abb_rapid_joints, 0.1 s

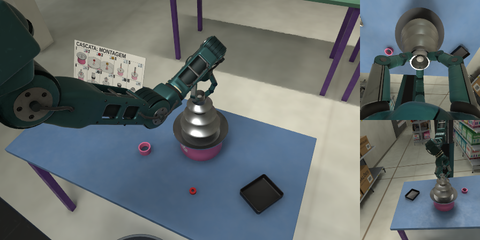R joints 20 39 67 39 -97 106, 588 -109 1034, 0 -1 -100, -46 -89 1, 37, tips 0 -27 151, 23 13 151, -23 13 151. Torso joints 835. Camera -120 -413 1781, 57 32 -75, 42 -91 -7
MoveAbsJ [19.6,39.2,66.9,39.4,-97.4,105.8], vmax, fine, tool0;
g_MoveTo 36.6;
Set_thumb [0.0,-27.0,151.0];
Set_index [22.9,13.2,150.6];
Set_middle [-22.9,13.2,150.7];
Set_torso [835.4];

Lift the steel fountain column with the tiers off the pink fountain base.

MoveAbsJ [19.9,41.3,63.9,40.8,-101.8,99.8], vmax, fine, tool0;
g_MoveTo 22.1;
Set_thumb [0.0,-2.2,138.7];
Set_index [-7.1,-3.8,132.6];
Set_middle [7.6,-3.9,131.6];
